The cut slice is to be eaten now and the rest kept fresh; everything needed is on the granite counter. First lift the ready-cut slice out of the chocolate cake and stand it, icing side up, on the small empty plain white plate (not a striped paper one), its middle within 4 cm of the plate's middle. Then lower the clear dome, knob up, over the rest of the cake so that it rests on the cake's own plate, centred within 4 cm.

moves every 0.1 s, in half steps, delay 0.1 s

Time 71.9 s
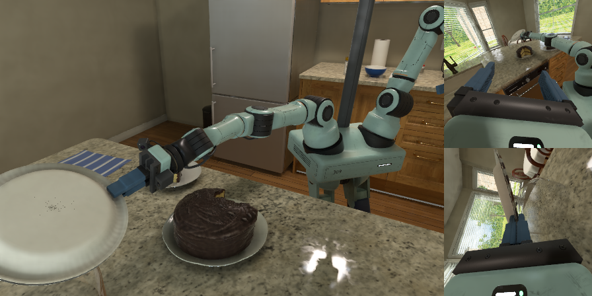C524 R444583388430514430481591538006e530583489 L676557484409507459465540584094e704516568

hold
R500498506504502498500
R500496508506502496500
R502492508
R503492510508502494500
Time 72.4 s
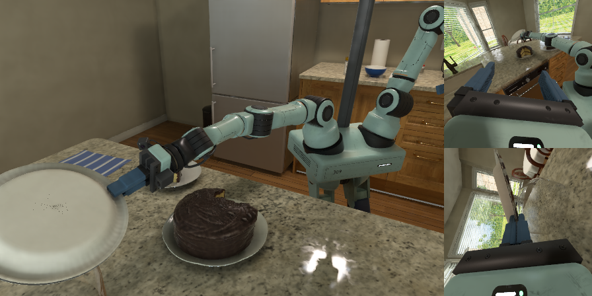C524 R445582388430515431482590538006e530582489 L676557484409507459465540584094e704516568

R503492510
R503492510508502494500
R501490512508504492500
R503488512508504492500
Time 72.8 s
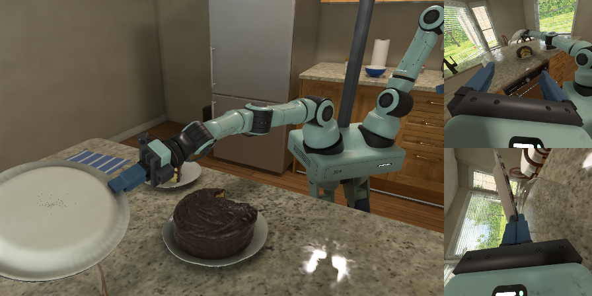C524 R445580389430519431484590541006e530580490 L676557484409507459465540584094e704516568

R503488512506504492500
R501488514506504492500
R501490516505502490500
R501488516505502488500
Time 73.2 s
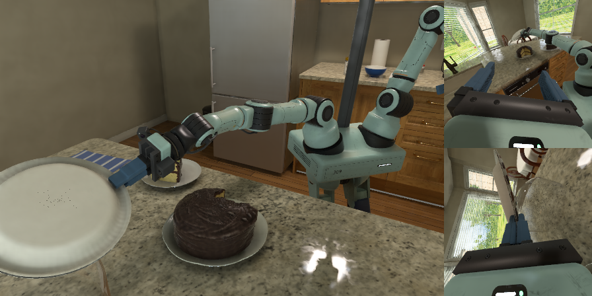C524 R446578391431523431488590543006e530577490 L676557484409507459465540584094e704516568

R501488516505504488500
R503488516503504490500
R501490516504502492500
R499492520504500492500
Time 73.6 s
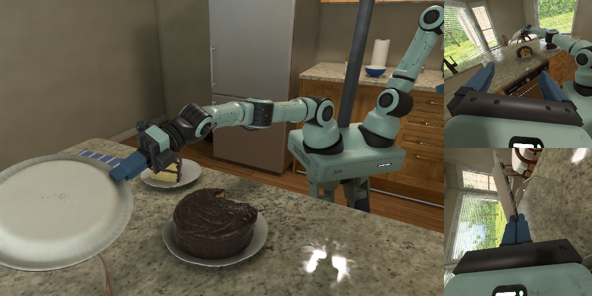C524 R446576393433528432493590544006e530575491 L676557484409507459465540584094e704516568

R499494520
R499494518506500494500
R499496516506502494500
R499496514504502494500
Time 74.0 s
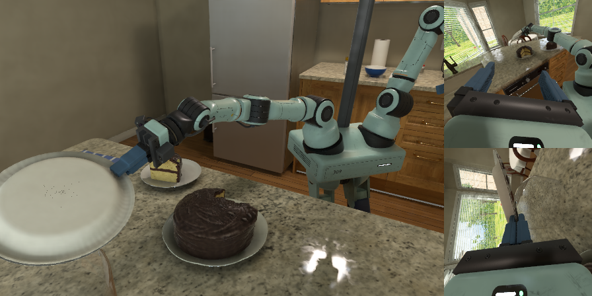C524 R446575395435531431496589544006e528574494 L676557484409507459465540584094e704516568

hold
hold
hold
hold
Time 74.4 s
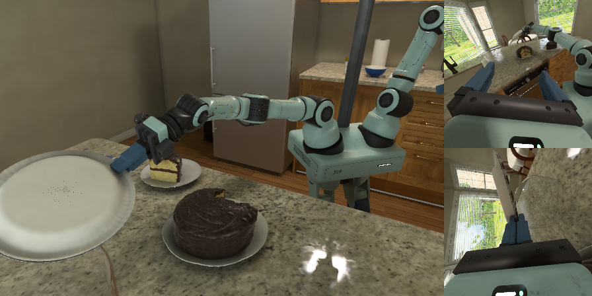C524 R446574396436532431497590544006e528574495 L676557484409507459465540584094e704516568

hold
R496508504502500500500
R494514502500498500500
R492520502498496498500
R492522500496496498500
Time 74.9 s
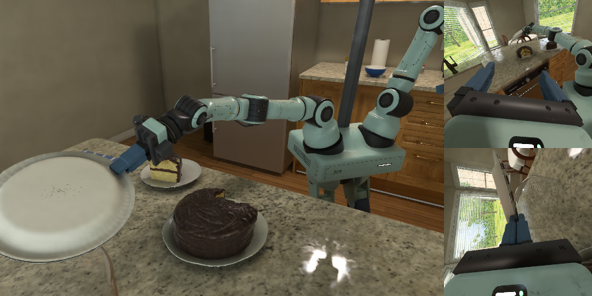C524 R445576396437531429496590543006e527575495 L676557484409507459465540584094e704516568

R492524502496496498500
R492524500498494498500
R492522500498494498500
R492520502498496498500
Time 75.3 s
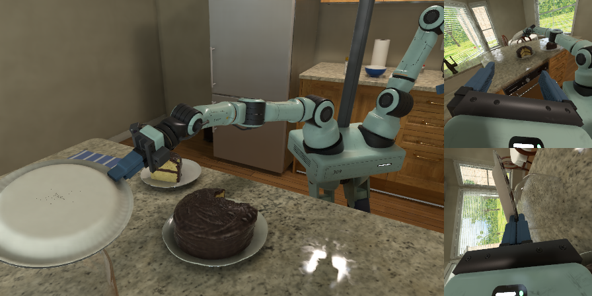C524 R443580396440528425495592539006e525578496 L676557484409507459465540584094e704516568

R494514506500498498500
R497504510502498498500
R497500514504498498500
R499496518506498498500
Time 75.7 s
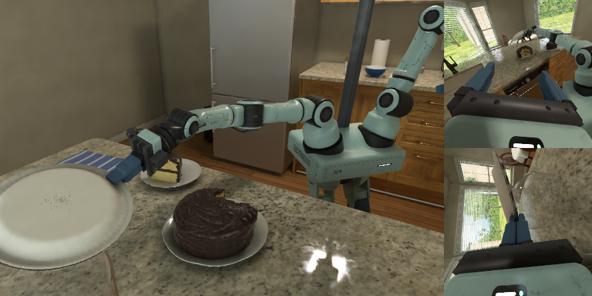C524 R442581397442527424494592538006e524580498 L676557484409507459465540584094e704516568

R499496520506498496500
R497494522
R495494522506498496500
R495494522506498496500
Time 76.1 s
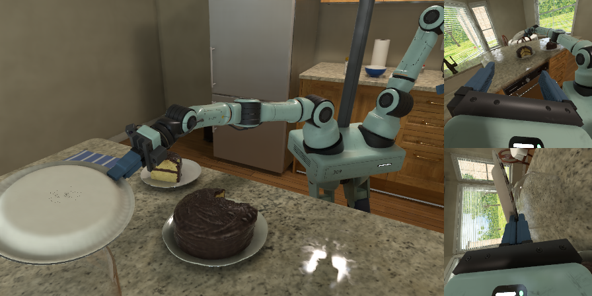C524 R442580400444529422494592539006e522579502 L676557484409507459465540584094e704516568

R495494524506498496500
R495494526506500496500
R495494528506500496500
R496494530506500496500
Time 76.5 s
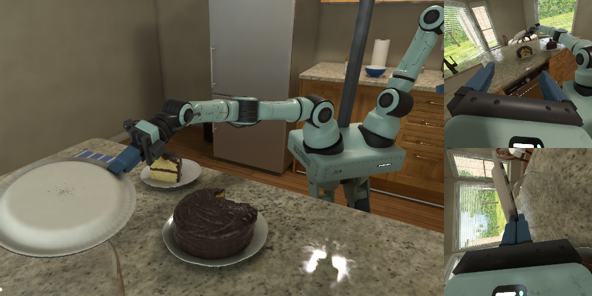C524 R442579404447532422495591540006e520578505 L676557484409507459465540584094e704516568

R494494532508498496500
R494494532508498494500
R494492532506498494500
R494494530506500496500
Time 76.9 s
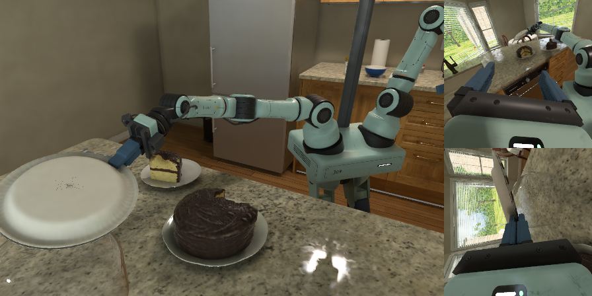C524 R441578409450535421496591542006e519577509 L676557484409507459465540584094e704516568

R494494532506500496500
R494496532506498496500
R494496536506498494500
R494496538506498494500
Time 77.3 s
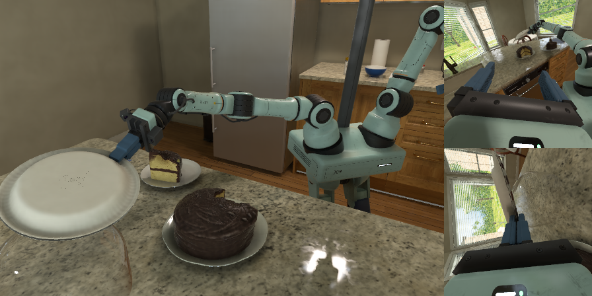C524 R440576414453537420497590543006e517576513 L676557484409507459465540584094e704516568

R494494540506498494500
R494494540506498494500
R494494540506498496500
R494496538506498496500
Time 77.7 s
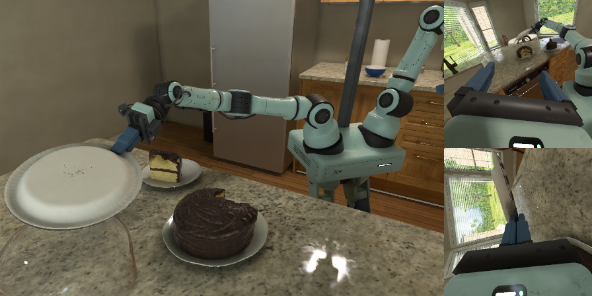C524 R440575421457539419499590544006e516576518 L676557484409507459465540584094e704516568

R494496540506498496500
R494498540506500494500
R494498540506500494500
R494498540504500496500
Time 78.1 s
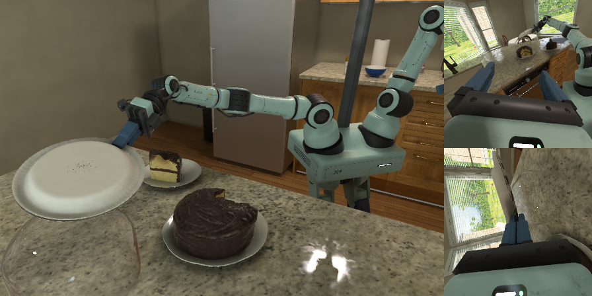C524 R439574427460542418500589545006e515575522 L676557484409507459465540584094e704516568

R496498540504498496500
R496498540
R496498538504500496500
R496498536506500496500
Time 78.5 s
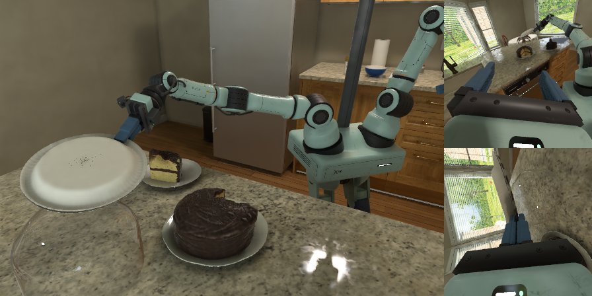C524 R438574434462542418501589545006e514575528 L676557484409507459465540584094e704516568

R496500532
R497500528504500498500
R497500522504500498500
R497500518
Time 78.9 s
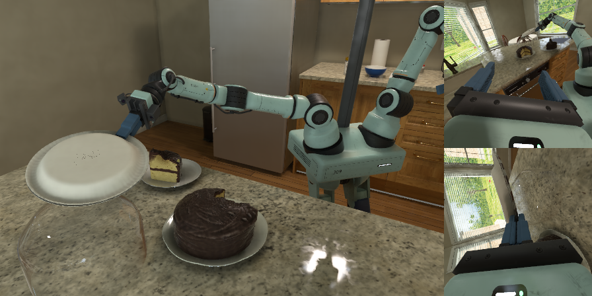C524 R438573438464543417502589546006e513575531 L676557484409507459465540584094e704516568

hold
hold
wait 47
R498502508
R499500512
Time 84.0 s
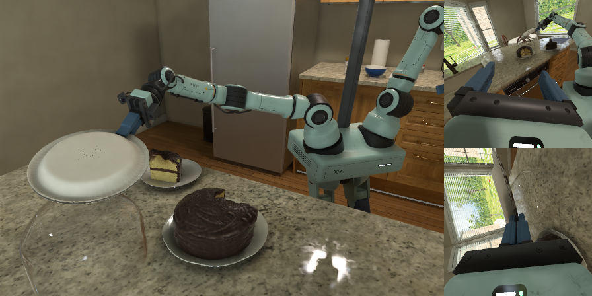C524 R438573439465543417502589546006e513575531 L676557484409507459465540584094e704516568

R499500518504500498500
R499500522
R497502526504500498500
R498502530504500498500
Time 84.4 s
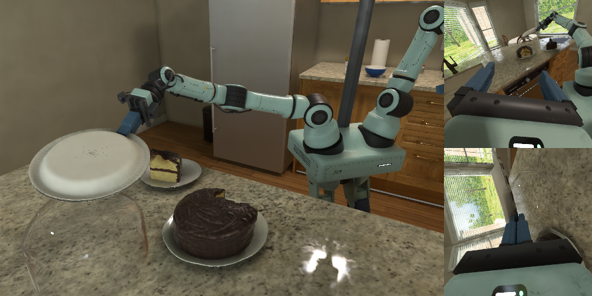C524 R438573441465543417502589546007e513575533 L676557484409507459465540584094e704516568

R498500536506498498500
R498500538
R498500540506498498500
R498502542
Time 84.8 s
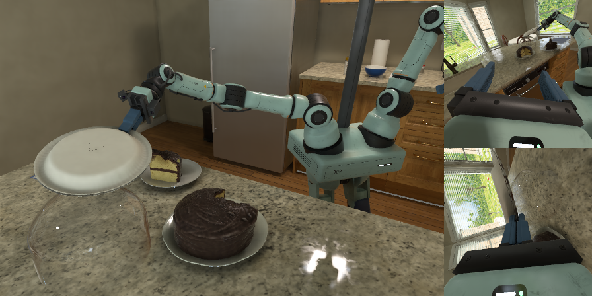C524 R438573447467544417502589546007e513576537 L676557484409507459465540584094e704516568

R498500542504500498500
R498500544504500498500
R498500544504498498500
R498500544
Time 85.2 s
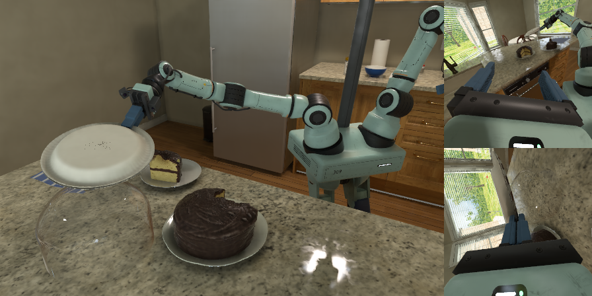C524 R438573454469545416502588547007e513576542 L676557484409507459465540584094e704516568

R500500544504500498500
R500502544504500498500
R500502542
R500502542504500498500
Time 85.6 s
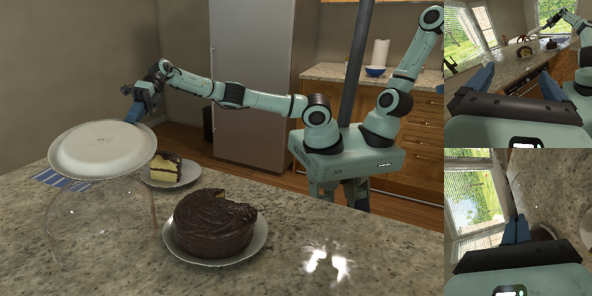C524 R438572461471545416502589546007e513577548 L676557484409507459465540584094e704516568

R502500542
R502500542
R502500542
R502502542
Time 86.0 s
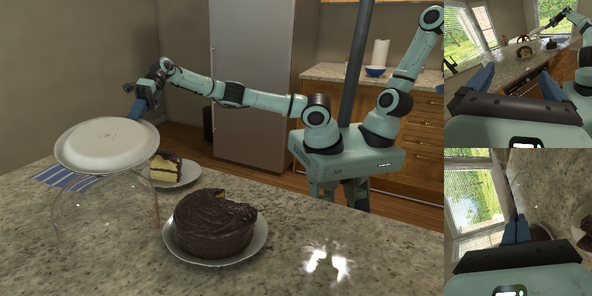C524 R438572468472545415503589546007e513577553 L676557484409507459465540584094e704516568

R502502540504500500500
R502502536
R502502530
R501502526
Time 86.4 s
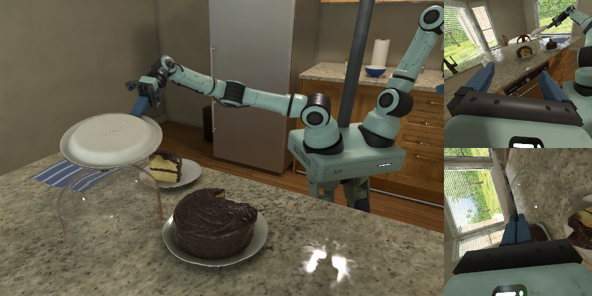C524 R439572474472545415502589546007e514578557 L676557484409507459465540584094e704516568

R501502522
R501502518
R501502512
hold
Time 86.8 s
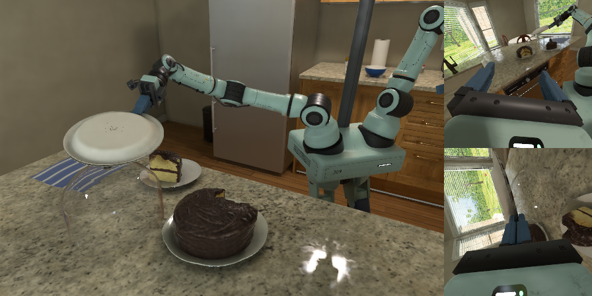C524 R439572477472545415502589546007e515578560 L676557484409507459465540584094e704516568

hold
hold
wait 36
R498484500492504496500
R502466496478506495500
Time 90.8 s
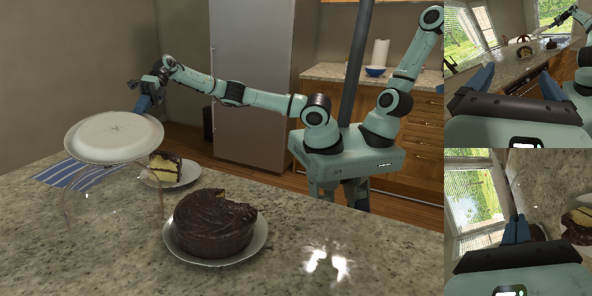C524 R439572478472545415502589546007e515579560 L676557484409507459465540584094e704516568

R517446487468506502500
R539434478467502512500
R570430462473496529500e510536544
R594436453484494543500e508542536
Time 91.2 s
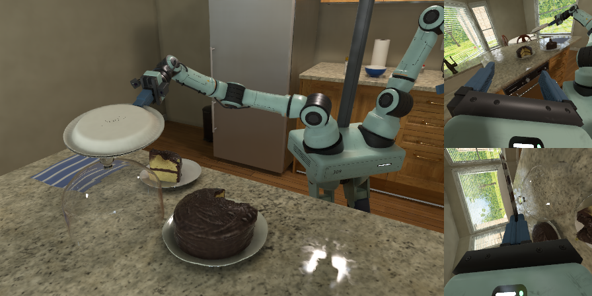C524 R443563475469527409500596529004e516584566 L676557484409507459465540584094e704516568

R609446448491492553500e505546526
R611454448495490554500e505542516
R610466452501490558500e502530508
R606474453509492560500e500516502
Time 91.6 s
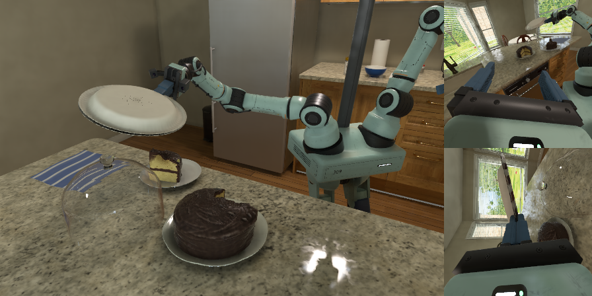C524 R462553466467512406469592523004e517590570 L676557484409507459465540584094e704516568

R600484455517496563500e500502500
R594490457523500565500e498488496
R590496459527502567500e498478492
R590500457529504567500e497470488
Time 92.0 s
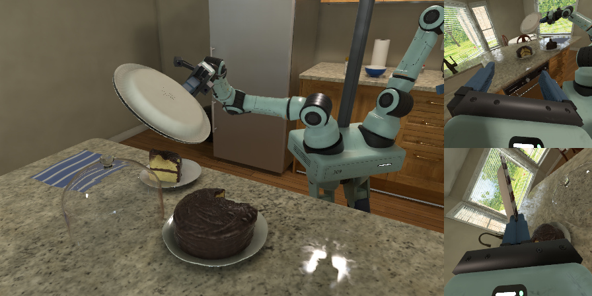C524 R480550458465510407435569532004e517589570 L676557484409507459465540584094e704516568

R588502457529504567500e495468480
R588504457529502567500e490476468
R588506457531502566500e486486453
R588504457529502567500e487478445
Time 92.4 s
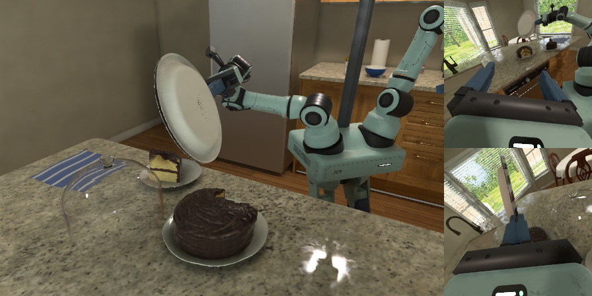C524 R496551450458511410415529543004e515584565 L676557484409507459464540584094e704516568

R588502457529504567500e487474441
R590504455529504567500e491462438
R590506457529504567500e495452440
R586510462529502567500e499454436
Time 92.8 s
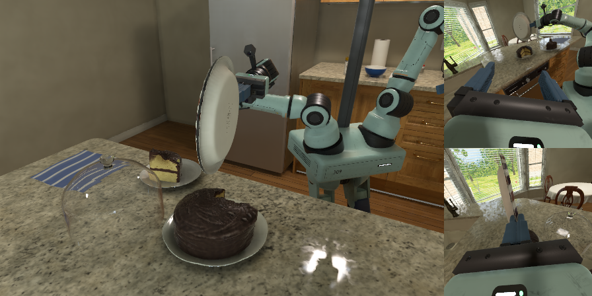C524 R513552442452509413413483546004e513578553 L676557484409507459464540584094e704516568

R584518462529502565500e505446436
R586528458529502563500
R592544455531500558500
R596556457533496552500
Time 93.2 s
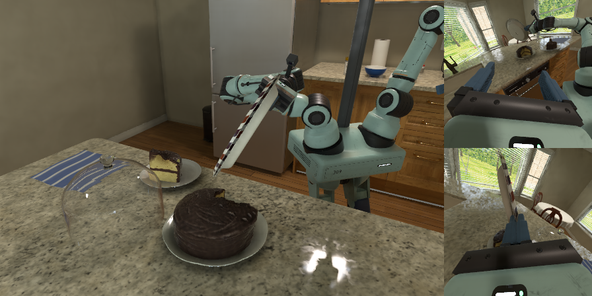C524 R528555434448504415429442540004e515566541 L676557484409507459464540584094e704516568

R598570455532496546500
R594578453532496544500
R592584457532496544500e565414401
R586586460532496542500
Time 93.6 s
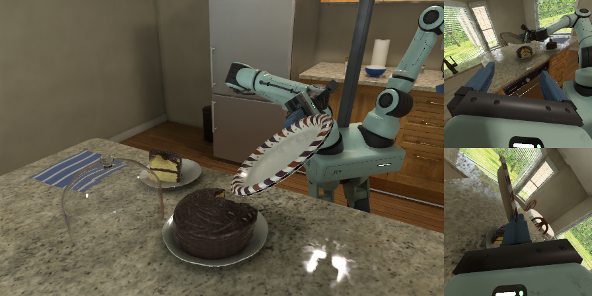C524 R546568426448506415451416524004e524551524 L676557484409507459464540584094e704516568

R586586462532496542500
R584588462532496542500e566490376
R582588462532496542500e556524375
R578588464530496541500e548548381
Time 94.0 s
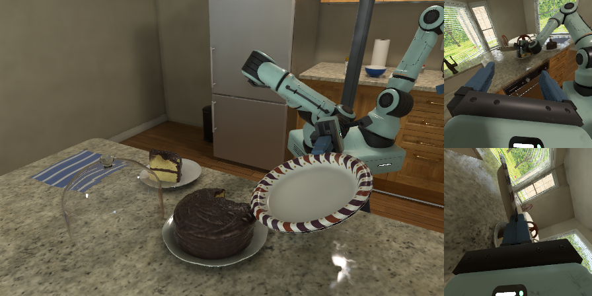C524 R561584419448508415476403505004e536547502 L676557484409507459464540584094e704516568

R563582471526496531500e537552406
R541574482519496517500e523550433
R520568491512498505500
R508566498510498499500
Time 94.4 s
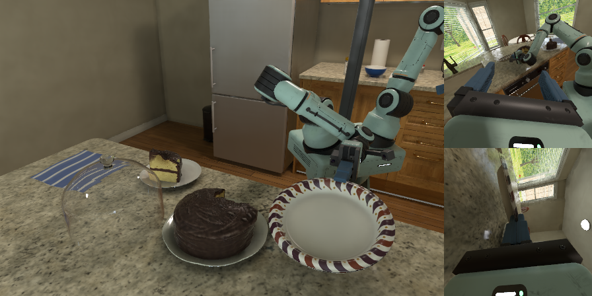C524 R571598414448512416493401490004e542556488 L676557484409507459465540584094e704516568

R504566500508500496500
R502562502508500496500
R502556502508500494500
R502552502512500493500
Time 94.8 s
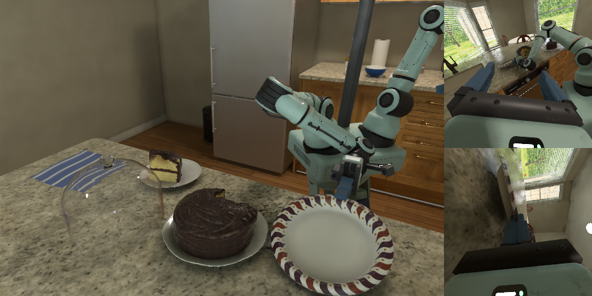C524 R572610414448516416492401486005e542563484 L676557484409507459464540584094e704516568

R500550500516500491500
R498548500516500491500
R498548502516500491500e488522503
R498544502516500491500
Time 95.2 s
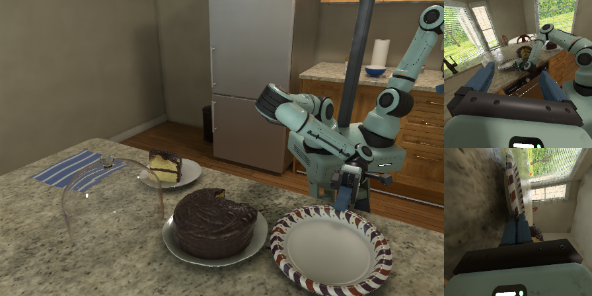C524 R572618414449523417488403480009e541567483 L676557484409507459465540584094e704516568

R500530500
R500512500508500496515
R500506498506500498514
R500502498504500498500
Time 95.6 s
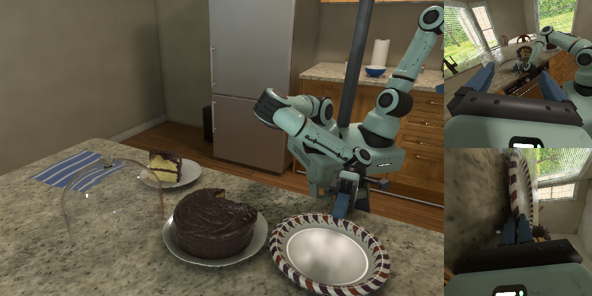C524 R572623415450529418485404475025e540569483 L676557484409507459465540584094e704516568

hold
hold
hold
hold
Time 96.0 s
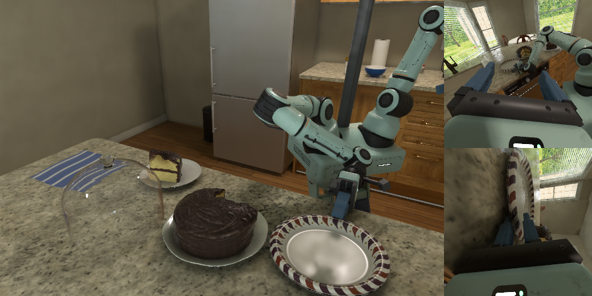C524 R572623414450530419484405474024e540569483 L676557484409507459465540584094e704516568

R511498515
R520494531
R526486545
R520476545498502498500
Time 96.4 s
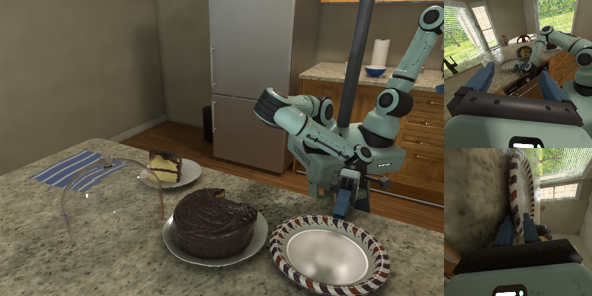C524 R575622419450530419484405474024e541568483 L676557484409507459465540584094e704516568

R504450534491508490500e509452514
R483422521485514485500e502428536
R467398512481516479500e491416559
R458388510479518477500e484420573
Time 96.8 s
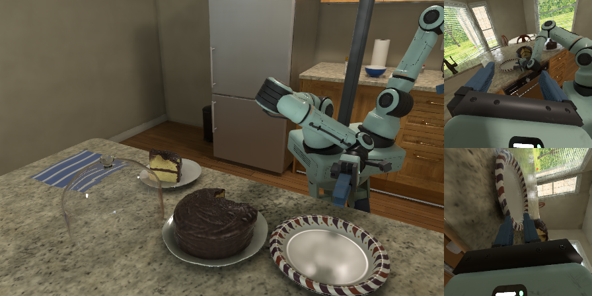C524 R574610424447528420475405483024e541557488 L676557484409507459465540584094e704516568

R452382508479518477500e482426583
R446382509477520475540e481434589
R434388511477520475540e475450595
R421396516475522473538e465472596
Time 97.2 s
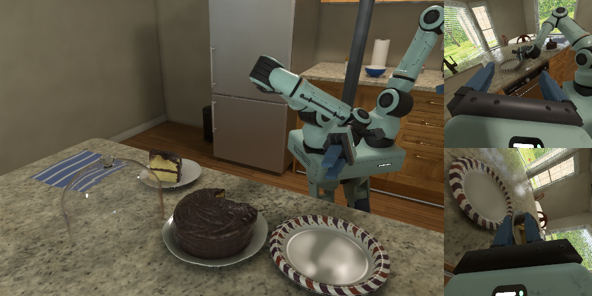C524 R564588426442526423459409500060e537545504 L676557484409507459465540584094e704516568

R403416517475522473500e451500593
R389434520472522471500
R379456520473522473500
R375472522475522475500
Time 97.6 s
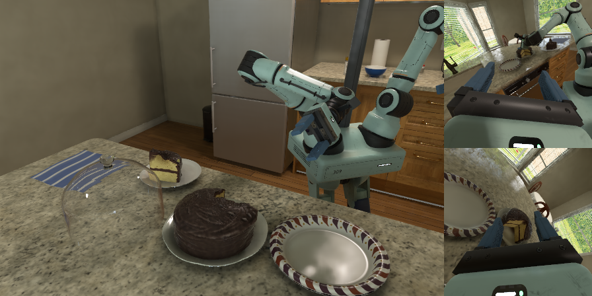C524 R545575429436525427445419520066e527548521 L676557484409507459465540584094e704516568

R373486523477520477500
R369492525477520477500
R369496525477518477500
R369496525477518477500
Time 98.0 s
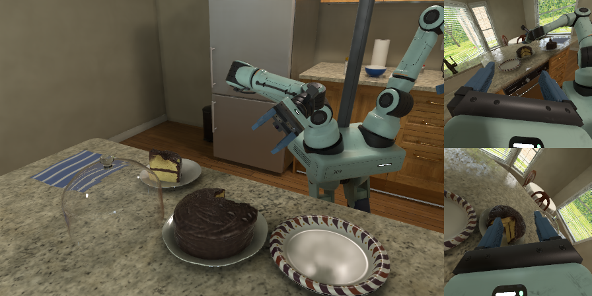C524 R521573433431525432437433539066e519559534 L676557484409507459465540584094e704516568

R371496525479518477500
R371496527479520477500
R373496527479520477500
R375498524477518475500
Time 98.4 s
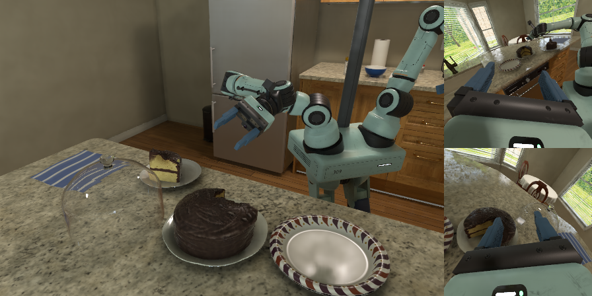C524 R498572438427526437434449555066e515568544 L676557484409507459465540584094e704516568

R375500524477518475500
R373498525479518477500
R373498527479518477500
R371500527479518477500
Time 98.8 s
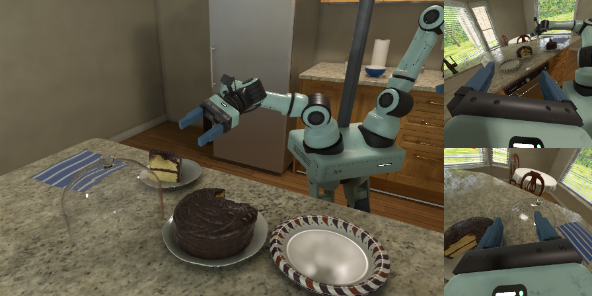C524 R475572442425530441434467568066e513575549 L676557484409507459465540584094e704516568

R371502521477520477500
R372504511477520477500
R382510494479518477500e494526452
R395516479481516479500
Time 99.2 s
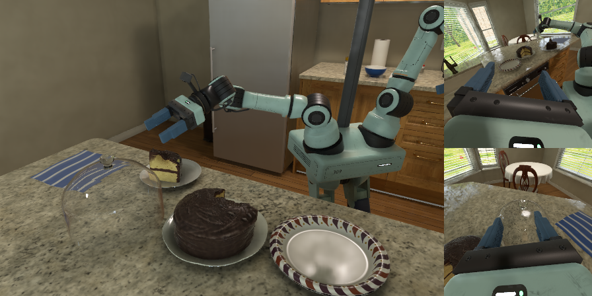C524 R451573445423533446440488579066e512580545 L676557484409507459465540584094e704516568

R420518472483514483500
R442518471487510489500
R469510482494506492500
hold
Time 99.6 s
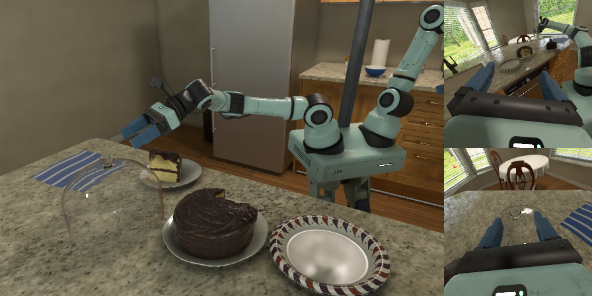C524 R439576440422536449445500583066e512582535 L676557484409507459464540584094e704516568

hold
hold
R500500500
R498502498
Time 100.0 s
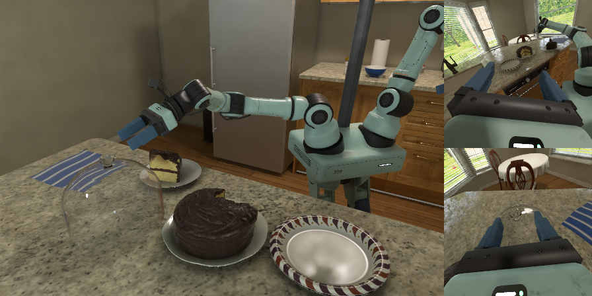C524 R439576440422536449445500584066e512582534 L676557484409507459465540584094e704516568

R487512487
R477524473
R466532466
R462532464500498500500
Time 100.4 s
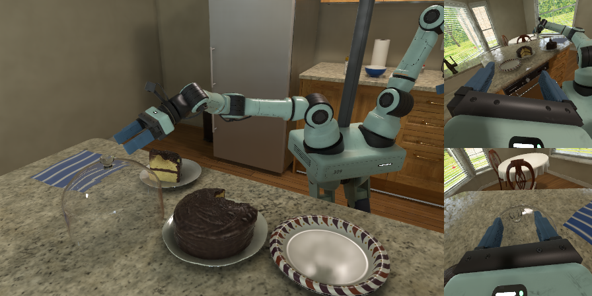C524 R435579436422536449445500584066e512583529 L676557484409507459465540584094e704516568

R462528468
R465522472
R467518476
R471516477
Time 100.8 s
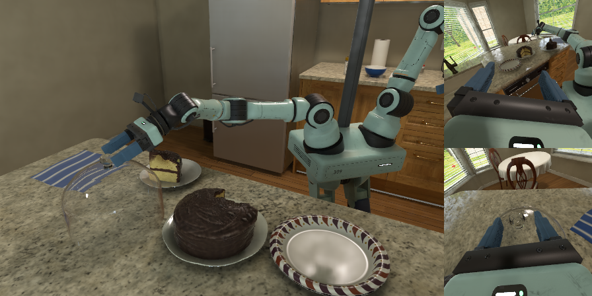C524 R428584431423537448444500583066e514585521 L676557484409507459465540584094e704516568

R479510487
hold
R498500500
hold
